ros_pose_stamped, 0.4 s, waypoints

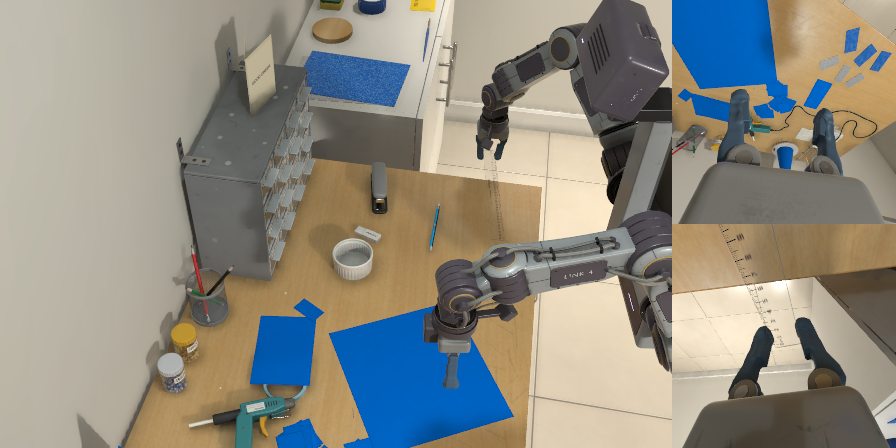R 262 -541 51, 0 -1 -100, 100 -2 0, 26. L 426 268 306, 0 0 -100, 0 100 0, 72. Base. Camera 554 1058 1400, 4 -71 -71, -100 -4 -2
right_pose: {position: {x: 0.2623, y: -0.5415, z: 0.0514}, orientation: {x: 0.715, y: 0.699, z: -0.002, w: 0.002}}
right_gripper: {position: 0.0255}
left_pose: {position: {x: 0.4261, y: 0.2680, z: 0.3057}, orientation: {x: 0.000, y: 1.000, z: 0.000, w: 0.000}}
left_gripper: {position: 0.0720}
base: {forward: 0.0000, left: 0.0000, turn_left: 0.000}

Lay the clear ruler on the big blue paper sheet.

right_pose: {position: {x: 0.2953, y: -0.4018, z: 0.0559}, orientation: {x: 0.757, y: 0.653, z: -0.004, w: 0.004}}
right_gripper: {position: 0.0199}
base: {forward: -0.0001, left: -0.0001, turn_left: 0.000}
